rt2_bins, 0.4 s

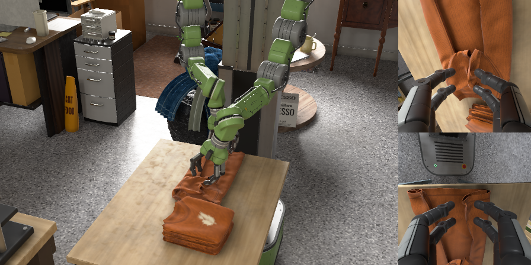R 304 11 43, 0 21 -98, -3 98 21, 35, tips 18 -25 147, 18 26 147, -18 25 147, -18 -26 147. L 532 -1 64, 0 -34 -94, 25 91 -33, 34, tips 19 25 146, 18 -25 147, -18 -25 147, -18 25 146. Base. Camera 1818 423 1024, -82 -28 -50, -33 94 1

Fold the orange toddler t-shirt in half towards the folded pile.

0 128 123 134 122 126 140 185 128 128 128 128 128 128 128 128 128 128 128 128 122 134 132 135 125 119 184 128 128 128 128 128 128 128 128 128 128 128 128 128 128 128
